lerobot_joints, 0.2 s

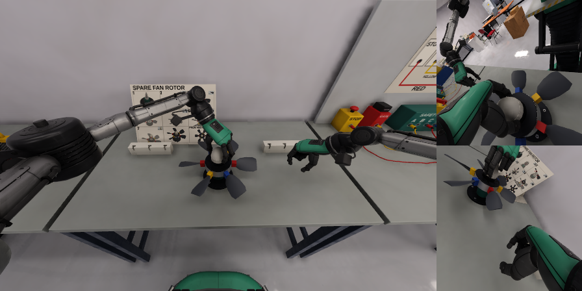R joints 110 78 -124 106 105 -37 -28, 468 -299 102, -1 0 -100, 70 71 -1, 20, tips 15 23 124, 16 71 126, 6 44 74, -10 40 66, -21 39 60. L joints 83 20 -84 66 117 -82 -84, 488 1 135, 0 -1 -100, 59 81 -1, 47, tips 16 -15 124, 24 -76 126, 6 -76 125, -10 -43 56, -22 -42 51. Torso joints 295. Base. Head 0 39. Camera 118 0 535, 73 0 -69, 0 -100 0
{"right_j1.pos": 109.9, "right_j2.pos": 77.9, "right_j3.pos": -123.7, "right_j4.pos": 106.2, "right_j5.pos": 105.4, "right_j6.pos": -37.4, "right_j7.pos": -28.2, "right_grip.pos": 20, "right_thumb_x.pos": 15.1, "right_thumb_y.pos": 22.7, "right_thumb_z.pos": 124.5, "right_index_x.pos": 15.6, "right_index_y.pos": 70.7, "right_index_z.pos": 125.7, "right_middle_x.pos": 6.0, "right_middle_y.pos": 43.8, "right_middle_z.pos": 74.0, "right_ring_x.pos": -9.6, "right_ring_y.pos": 40.1, "right_ring_z.pos": 66.0, "right_little_x.pos": -21.0, "right_little_y.pos": 38.8, "right_little_z.pos": 59.7, "left_j1.pos": 83.4, "left_j2.pos": 19.6, "left_j3.pos": -83.9, "left_j4.pos": 65.5, "left_j5.pos": 116.9, "left_j6.pos": -82.5, "left_j7.pos": -83.8, "left_grip.pos": 48, "left_thumb_x.pos": 15.8, "left_thumb_y.pos": -14.9, "left_thumb_z.pos": 124.3, "left_index_x.pos": 23.8, "left_index_y.pos": -76.4, "left_index_z.pos": 125.5, "left_middle_x.pos": 5.8, "left_middle_y.pos": -76.4, "left_middle_z.pos": 125.3, "left_ring_x.pos": -9.7, "left_ring_y.pos": -43.1, "left_ring_z.pos": 55.8, "left_little_x.pos": -22.0, "left_little_y.pos": -41.8, "left_little_z.pos": 51.0, "t1.pos": 295.1, "forward.pos": 0.0, "left.pos": 0.0, "turn_left.pos": 0.0, "pan.pos": 0.1, "tilt.pos": 39.0}

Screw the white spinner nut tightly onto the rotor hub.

{"right_j1.pos": 109.8, "right_j2.pos": 77.9, "right_j3.pos": -123.7, "right_j4.pos": 106.1, "right_j5.pos": 105.6, "right_j6.pos": -37.4, "right_j7.pos": -28.4, "right_grip.pos": 20, "right_thumb_x.pos": 15.3, "right_thumb_y.pos": 22.4, "right_thumb_z.pos": 123.8, "right_index_x.pos": 15.5, "right_index_y.pos": 70.8, "right_index_z.pos": 125.0, "right_middle_x.pos": 6.0, "right_middle_y.pos": 44.0, "right_middle_z.pos": 73.7, "right_ring_x.pos": -9.6, "right_ring_y.pos": 40.3, "right_ring_z.pos": 65.9, "right_little_x.pos": -20.7, "right_little_y.pos": 38.7, "right_little_z.pos": 59.7, "left_j1.pos": 84.3, "left_j2.pos": 11.1, "left_j3.pos": -84.1, "left_j4.pos": 53.5, "left_j5.pos": 116.2, "left_j6.pos": -94.8, "left_j7.pos": -100.7, "left_grip.pos": 33, "left_thumb_x.pos": 14.8, "left_thumb_y.pos": -32.9, "left_thumb_z.pos": 121.3, "left_index_x.pos": 22.7, "left_index_y.pos": -66.6, "left_index_z.pos": 123.5, "left_middle_x.pos": 5.9, "left_middle_y.pos": -67.9, "left_middle_z.pos": 123.3, "left_ring_x.pos": -9.8, "left_ring_y.pos": -43.3, "left_ring_z.pos": 55.7, "left_little_x.pos": -21.7, "left_little_y.pos": -41.8, "left_little_z.pos": 51.0, "t1.pos": 295.1, "forward.pos": 0.0, "left.pos": 0.1, "turn_left.pos": 0.0, "pan.pos": 0.1, "tilt.pos": 39.0}
